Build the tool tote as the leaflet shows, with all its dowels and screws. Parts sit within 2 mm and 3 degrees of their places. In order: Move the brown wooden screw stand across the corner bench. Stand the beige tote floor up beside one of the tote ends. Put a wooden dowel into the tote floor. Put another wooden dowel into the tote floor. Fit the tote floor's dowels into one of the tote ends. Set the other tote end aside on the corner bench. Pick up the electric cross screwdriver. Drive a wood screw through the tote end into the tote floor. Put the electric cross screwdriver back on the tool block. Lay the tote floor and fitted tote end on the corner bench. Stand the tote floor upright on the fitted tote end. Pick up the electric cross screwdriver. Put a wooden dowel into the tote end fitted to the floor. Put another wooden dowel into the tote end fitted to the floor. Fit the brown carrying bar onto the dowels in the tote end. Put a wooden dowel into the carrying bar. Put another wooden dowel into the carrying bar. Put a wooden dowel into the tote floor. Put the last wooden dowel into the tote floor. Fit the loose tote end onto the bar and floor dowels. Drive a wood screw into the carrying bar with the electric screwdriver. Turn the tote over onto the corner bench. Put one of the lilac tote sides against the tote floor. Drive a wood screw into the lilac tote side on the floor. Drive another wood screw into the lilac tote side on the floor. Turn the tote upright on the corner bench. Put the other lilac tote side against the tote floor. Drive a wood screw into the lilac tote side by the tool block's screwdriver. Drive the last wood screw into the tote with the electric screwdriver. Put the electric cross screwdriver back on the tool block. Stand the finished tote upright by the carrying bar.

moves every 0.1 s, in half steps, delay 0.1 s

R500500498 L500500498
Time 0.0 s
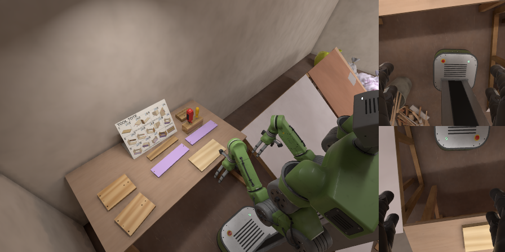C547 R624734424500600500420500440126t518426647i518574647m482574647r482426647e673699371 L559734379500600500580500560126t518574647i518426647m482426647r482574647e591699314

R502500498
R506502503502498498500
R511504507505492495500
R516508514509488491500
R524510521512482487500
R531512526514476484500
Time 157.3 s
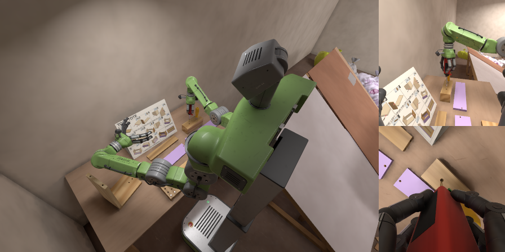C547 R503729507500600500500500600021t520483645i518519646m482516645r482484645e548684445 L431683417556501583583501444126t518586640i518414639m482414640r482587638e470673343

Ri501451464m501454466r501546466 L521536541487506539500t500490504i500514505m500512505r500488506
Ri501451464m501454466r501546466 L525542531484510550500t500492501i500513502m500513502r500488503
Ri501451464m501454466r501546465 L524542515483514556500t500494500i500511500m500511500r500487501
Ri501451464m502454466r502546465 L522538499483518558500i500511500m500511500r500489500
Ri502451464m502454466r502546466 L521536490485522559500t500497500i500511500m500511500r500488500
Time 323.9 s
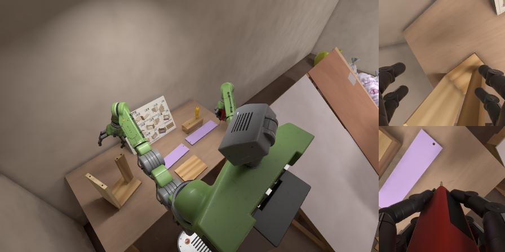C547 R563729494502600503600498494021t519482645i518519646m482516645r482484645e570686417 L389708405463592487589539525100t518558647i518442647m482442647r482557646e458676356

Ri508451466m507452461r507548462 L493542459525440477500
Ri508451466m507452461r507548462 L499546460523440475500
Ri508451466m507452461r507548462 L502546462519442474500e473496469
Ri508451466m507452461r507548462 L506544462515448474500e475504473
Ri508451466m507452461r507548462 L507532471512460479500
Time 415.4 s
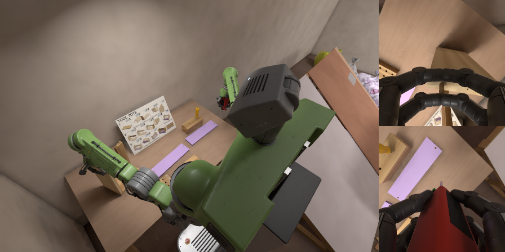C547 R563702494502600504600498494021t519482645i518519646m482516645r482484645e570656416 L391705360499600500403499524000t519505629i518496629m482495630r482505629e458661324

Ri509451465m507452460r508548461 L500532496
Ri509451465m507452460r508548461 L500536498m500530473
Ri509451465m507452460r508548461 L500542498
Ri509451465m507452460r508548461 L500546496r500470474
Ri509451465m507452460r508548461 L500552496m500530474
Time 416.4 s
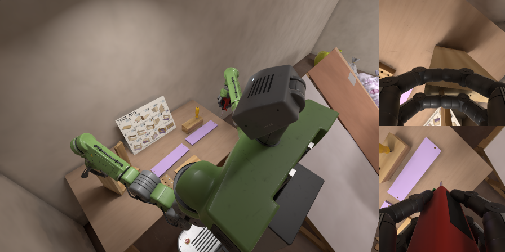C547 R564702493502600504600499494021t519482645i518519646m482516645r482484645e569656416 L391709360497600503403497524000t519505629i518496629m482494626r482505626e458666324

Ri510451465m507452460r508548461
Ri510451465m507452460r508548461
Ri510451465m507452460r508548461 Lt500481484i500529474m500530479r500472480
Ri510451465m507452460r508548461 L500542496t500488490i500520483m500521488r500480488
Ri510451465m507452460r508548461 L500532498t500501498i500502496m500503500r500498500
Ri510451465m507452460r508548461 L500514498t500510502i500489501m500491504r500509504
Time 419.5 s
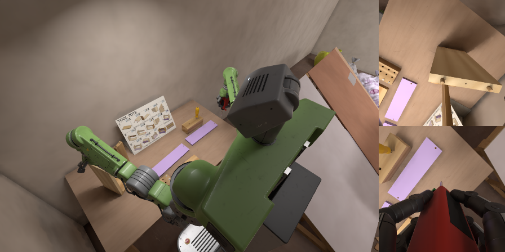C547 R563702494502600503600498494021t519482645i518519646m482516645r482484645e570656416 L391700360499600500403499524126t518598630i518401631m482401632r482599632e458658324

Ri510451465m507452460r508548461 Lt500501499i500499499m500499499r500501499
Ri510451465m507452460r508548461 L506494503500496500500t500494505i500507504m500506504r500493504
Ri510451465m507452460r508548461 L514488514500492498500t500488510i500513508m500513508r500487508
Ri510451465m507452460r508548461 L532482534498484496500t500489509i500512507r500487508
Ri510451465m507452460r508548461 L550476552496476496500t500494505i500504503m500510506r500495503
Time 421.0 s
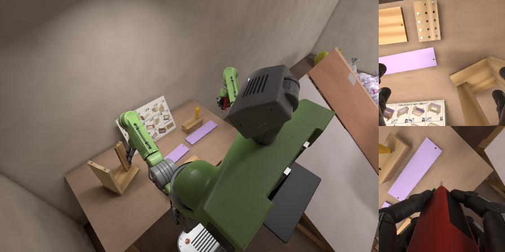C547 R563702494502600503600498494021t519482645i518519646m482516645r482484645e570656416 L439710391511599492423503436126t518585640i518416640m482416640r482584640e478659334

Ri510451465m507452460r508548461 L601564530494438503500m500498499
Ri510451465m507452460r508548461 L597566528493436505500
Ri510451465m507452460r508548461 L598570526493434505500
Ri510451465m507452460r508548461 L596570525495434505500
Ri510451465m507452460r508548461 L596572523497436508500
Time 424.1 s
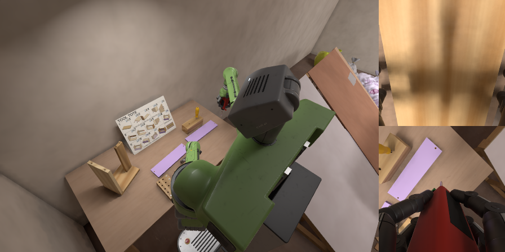C547 R563702494502600504600498494021t519482645i518519646m482516645r482484645e569656416 L508782410500600499571499430126t518587639i518413639m482413639r482587639e506683341

Ri510451465m507452460r508548461 L500498496
Ri510451465m507452460r508548461
Ri510451465m507452460r508548461
Ri510451465m507452460r508548461 L498498498
Ri510451465m507452460r508548461
Ri510451465m507452460r508548461 L498498498
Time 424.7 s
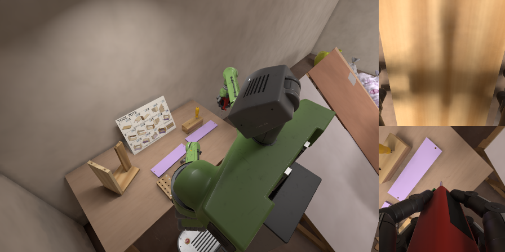C547 R563702494502600503600498494021t519482645i518519646m482516645r482484645e569656416 L508782410500600500571500430126t518587639i518413639m482413639r482587639e506684341

Ri510451465m507452460r508548461
Ri510451465m507452460r508548461
Ri510451465m507452460r508548461
Ri510451465m507452460r508548461 Lt500495503i500505503m500503502r500497502
Ri510451465m507452460r508548461 Lt500490507i500511507m500509506r500491506
Ri510451465m507452460r508548461 Lt500487507i500513507m500512507r500488507
Ri510451465m507452460r508548461 Lt500489505i500513505m500512506r500488506
Ri510451465m507452460r508548461 Lt500500499i500513502m500512503r500488503
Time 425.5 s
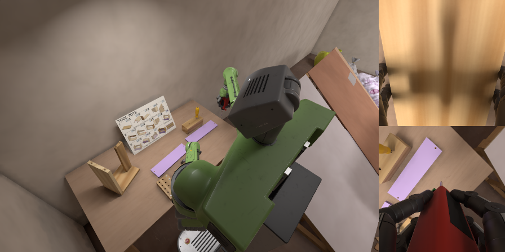C547 R563702494502600503600498494021t519482645i518519646m482516645r482484645e569656416 L508782410500600500571500430126t518578645i518422645m482422644r482579644e506684341

Ri510451465m507452460r508548461 Lt500500499i500507503m500505502r500494503
Ri510451465m507452460r508548461 Lt500489504i500520507m500519506r500480507
Ri510451465m507452460r508548461 L500498498t500477507i500532508m500531508r500464509
Ri510451465m507452460r508548461 Lt500475507i500537507m500535507r500459508
Ri510451465m507452460r508548461
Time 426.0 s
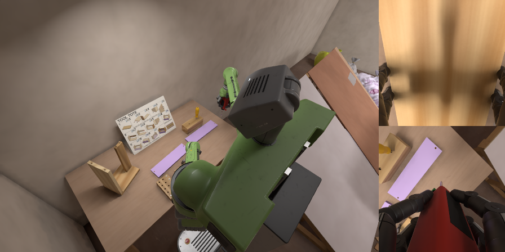C547 R563702494502600504600498494021t519482645i518519646m482516645r482484645e569656416 L508782410500600500571500430126t518577644i518426646m482426646r482578644e506683341

Ri510451465m507452460r508548461
Ri510451465m507452460r508548461
Ri510451465m507452460r508548461 Lt500476506
Ri510451465m507452460r508548461
Ri510451465m507452460r508548461
Ri510451465m507452460r508548461
Ri510451465m507452460r508548461
Ri510451465m507452460r508548461 L500498498
Ri510451465m507452460r508548461 L500490498
Ri510451465m507452460r508548461 L498476500e499502490
Ri510451465m507452460r508548461 L490456501e496504481
Ri510451465m507452460r508548461e500498504 L478438501500498500500e492506481
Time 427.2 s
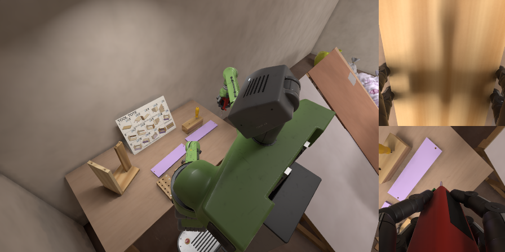C547 R563702494502600503600498494021t519482645i518519646m482516645r482484645e569656416 L508780410501600500571499430126t518577645i518426646m482426646r482577645e506683340

Ri510451465m507452460r508548461 L457426505500494500500
Ri510451465m507452460r508548461 L439422507500492500500
Ri510451465m507452460r508548461 L425420507500490502500
Ri510451465m507452460r508548461 L415420506500488502500
Ri510451465m507452460r508548461 L409422501498488500500
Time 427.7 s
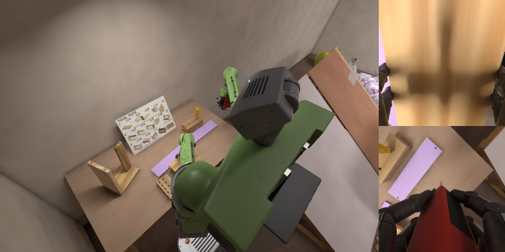C547 R563702494502600503600498494021t519482645i518519646m482516645r482484645e569656416 L496763412500600500575500433126t518577645i518426646m482426646r482577645e502681336

Ri510451465m507452460r508548461 L406422497498488500500t500475506m500533506
Ri510451465m507452460r508548461 L409420489500488500500
Ri510451465m507452460r508548461 L411420484500490502500
Ri510451465m507452460r508548461 L414424480500490502500
Ri510451465m507452460r508548461 L414428478500490502500
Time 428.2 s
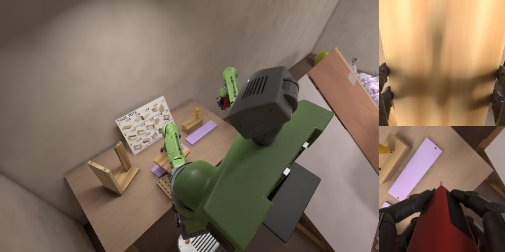C547 R563702494502600503600498494021t519482645i518519646m482516645r482484645e570656416 L473743411501600500581500441126t518577645i518426646m482426645r482577645e494673336

Ri510451465m507452460r508548461 L415432470498490500500
Ri510451465m507452460r508548461 L415432466498490500500
Ri510451465m507452460r508548461 L416430462500490500500
Ri510451465m507452460r508548461 L417432456500490502500
Ri510451465m507452460r508548461 L415432452500490502500
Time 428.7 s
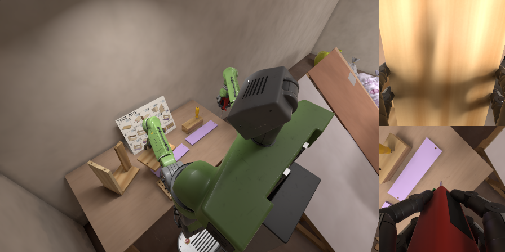C547 R563702494502600503600498494021t519482645i518519646m482516645r482484645e570656416 L451726404501600500586499449126t518577645i518426646m482426645r482577645e486665335

Ri510451465m507452460r508548461 L416432448498490500500
Ri510451465m507452460r508548461 L416430442498490500500
Ri510451465m507452460r508548461 L421432438498490502500
Ri510451465m507452460r508548461 L427438439500492502500
Ri510451465m507452460r508548461 L436444444500492500500
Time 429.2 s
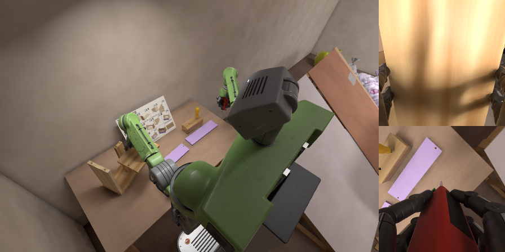C547 R563702494502600503600498494021t519482645i518519646m482516645r482484645e570656416 L431710392501600500590499456126t518577645i518426646m482426645r482576645e478657332

Ri510451465m507452460r508548461 L455460456
Ri510451465m507452460r508548461 L471474470t500474506m500532506
Ri510451465m507452460r508548461 L488488484498498502500
Ri510451465m507452460r508548461
Ri510451465m507452460r508548461
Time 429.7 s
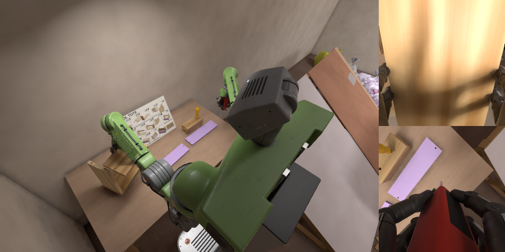C547 R563702494502600504600498494021t519482645i518519646m482516645r482484645e570656416 L418700382501600500592499460126t518576645i518426646m482426645r482576645e473653330

Ri510451465m507452460r508548461
Ri510451465m507452460r508548461 L496498498
Ri510451465m507452460r508548461 L480498502
Ri510451465m507452460r508548461 L459500507502500498500
Ri510451465m507452460r508548461 L438502515
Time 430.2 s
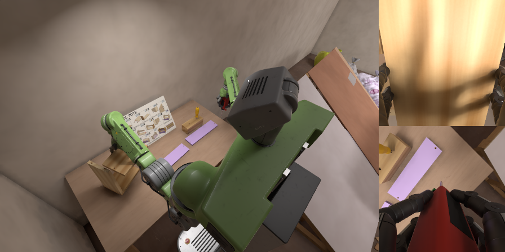C547 R563702494502600504600498494021t519482645i518519646m482516645r482484645e570656416 L417700382500600499592500461126t518576645i518426646m482426645r482576645e472653330

Ri510451465m507452460r508548461 L421504519
Ri510451465m507452460r508548461 L413504522
Ri510451465m507452460r508548461 L417502522502500500500
Ri510451465m507452460r508548461 L434502516
Ri510451465m507452460r508548461 L455504509
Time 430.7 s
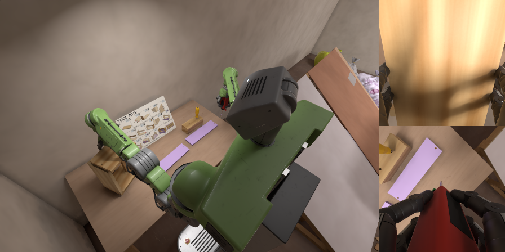C547 R562702494502600504600498494021t519482645i518519646m482516645r482484645e570656416 L397701388503600499592497461126t518576645i518426646m482426645r482576645e455648339

Ri510451465m507452460r508548461 L478504501
Ri510451465m507452460r508548461 L494502497
Ri510451465m507452460r508548461
Ri510451465m507452460r508548461
Ri510451465m507452460r508548461
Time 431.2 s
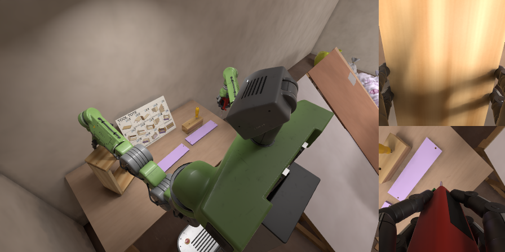C547 R563702494502600504600498494021t519482645i518519646m482516645r482484645e570656416 L391703390502600500592498461126t518576645i518426646m482426645r482576645e451647342

Ri510451465m507452460r508548461
Ri510451465m507452460r508548461 Lt500473506i500535506
Ri510451465m507452460r508548461 L500500498
Ri510451465m507452460r508548461 L502504500e493504507
Ri510451465m507452460r508548461 L502506498498500498500
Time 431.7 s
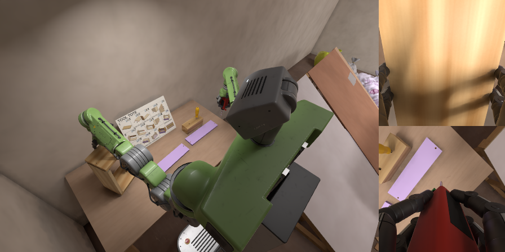C547 R563702494502600503600498494021t519482645i518519646m482516645r482484645e570656416 L391703390502600500592499461126t518576645i518425645m482425645r482576645e451648342

Ri510451465m507452460r508548461 L502508496
Ri510451465m507452460r508548461 L502514496500500500500i500537507m500533507r500463507
Ri510451465m507452460r508548461 L502518496
Ri510451465m507452460r508548461 L502524496
Ri510451465m507452460r508548461 L502530496
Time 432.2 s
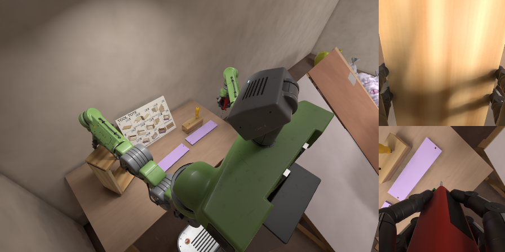C547 R563702494502600504600498494021t519482645i518519646m482516645r482484645e570656416 L391704390502600500592498461126t518576645i518425645m482425645r482576645e450648342

Ri510451465m507452460r508548461 Lt500478505i500539507m500538507r500462507
Ri510451465m507452460r508548461
Ri510451465m507452460r508548461 Le498546504
Ri510451465m507452460r508548461
Ri510451465m507452460r508548461
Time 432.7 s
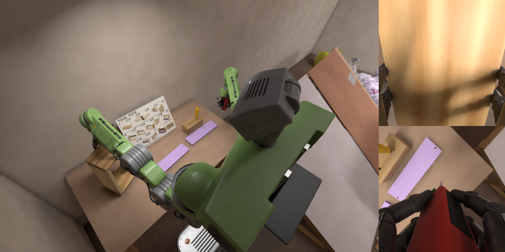C547 R563702494502600504600498494021t519482645i518519646m482516645r482484645e569656416 L391704390501600500592499461126t518576644i518425645m482425645r482576645e450649343

Ri510451465m507452460r508548461
Ri510451465m507452460r508548461 L502522496
Ri510451465m507452460r508548461 L502516496
Ri510451465m507452460r508548461 L502510496
Ri510451465m507452460r508548461 L502506496
Ri510451465m507452460r508548461
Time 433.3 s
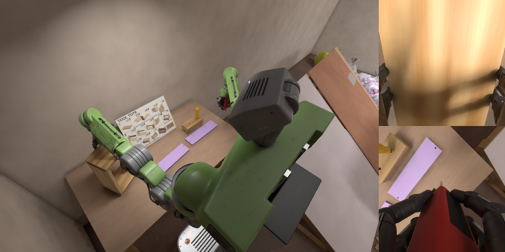C547 R563702494502600504600498494021t519482645i518519646m482516645r482484645e569656416 L391704390502600499592498461126t518576644i518425645m482425645r482576645e450649343

Ri510451465m507452460r508548461
Ri510451465m507452460r508548461
Ri510451465m507452460r508548461 L502506496
Ri510451465m507452460r508548461
Ri510451465m507452460r508548461 L503506494
Ri510451465m507452460r508548461 L505506495e500512500
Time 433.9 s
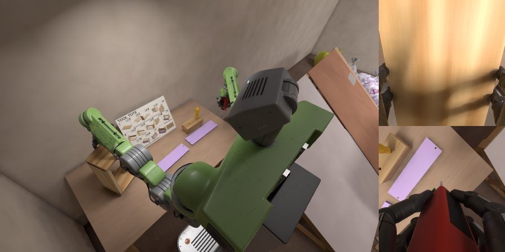C547 R563702494502600504600498494021t519482645i518519646m482516645r482484645e570656416 L391704390502600499592498461126t518576644i518425645m482425645r482576645e450649343

Ri510451465m507452460r508548461
Ri510451465m507452460r508548461 L505508493
Ri510451465m507452460r508548461
Ri510451465m507452460r508548461
Ri510451465m507452460r508548461 L505502495
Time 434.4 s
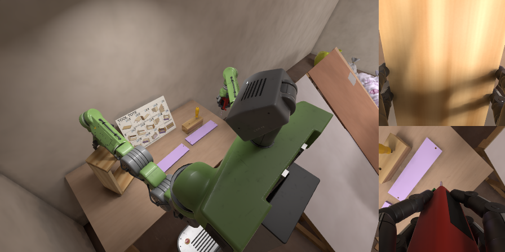C547 R563702494502600504600498494021t519482645i518519646m482516645r482484645e570656416 L391705390502600499592498461126t518576644i518425645m482425645r482576645e450650342

Ri510451465m507452460r508548461 L505504495
Ri510451465m507452460r508548461
Ri510451465m507452460r508548461 L504506496
Ri510451465m507452460r508548461
Ri510451465m507452460r508548461
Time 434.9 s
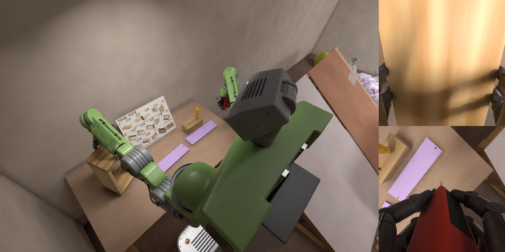C547 R563702494502600504600498494021t519482645i518519646m482516645r482484645e570656416 L391705390502600499592498461126t518576644i518425645m482425645r482576645e451651342

Ri510451465m507452460r508548461
Ri510451465m507452460r508548461
Ri510451465m507452460r508548461 Lt500485505i500527507m500526507r500473507
Ri510451465m507452460r508548461 Lt500496502i500508503m500507503r500492503
Ri510451465m507452460r508548461 Lt500501500i500499500m500499500r500501500
Ri510451465m507452460r508548461 L505508495t500501500i500499500m500499500
Ri510451465m507452460r508548461 Lt500502500i500499501m500500501r500502500
Ri510451465m507452460r508548461 L502504496t500502499i500500501m500500501r500502499
Ri510451465m507452460r508548461 Lt500505498i500498499m500498499r500505498
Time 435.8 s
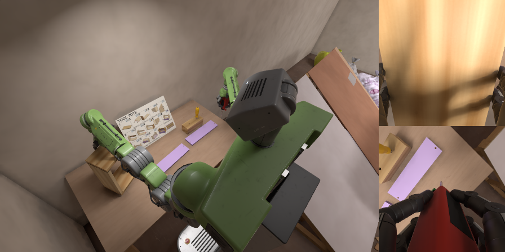C547 R563702494502600503600498494021t519482645i518519646m482516645r482484645e570656416 L392705390502600499592498461126t518579644i518420644m482420644r482579644e451651342

Ri510451465m507452460r508548461 Lt500508495i500493495m500493495r500508495
Ri510451465m507452460r508548461 Lt500508495i500490492m500491493r500508495
Ri510451465m507452460r508548461 Lt500505496i500493494m500493494r500505496
Ri510451465m507452460r508548461 Li500498498m500497498
Ri510451465m507452460r508548461
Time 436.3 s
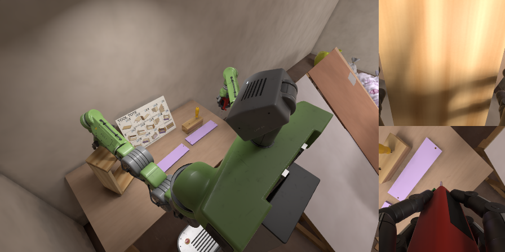C547 R563702494502600504600498494021t519482645i518519646m482516645r482484645e570656416 L392706390502600499592498461126t518587639i518412638m482412638r482587639e451651342

Ri510451465m507452460r508548461 Lt500499500m500501501
Ri510451465m507452460r508548461
Ri510451465m507452460r508548461
Ri510451465m507452460r508548461 L501496494
Ri510451465m507452460r508548461 L501492494e496502502
Ri510451465m507452460r508548461e498498504 L499482492e496506502
Ri510451465m507452460r508548461 L497470490
Ri510451465m507452460r508548461 L495458487502500502500
